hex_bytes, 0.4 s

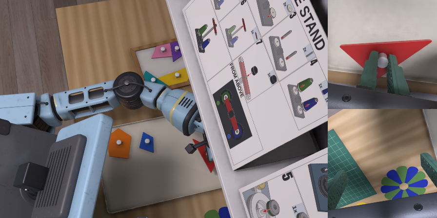R 7 1113 111, 0 100 0, -1 0 100, 110. L 227 1326 444, 0 100 0, -17 0 99, 14. Base. Camera 1399, 5 91 41, 100 -6 0

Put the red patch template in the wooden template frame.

800800800800800800000949C177E07F180D24BFFF800800800
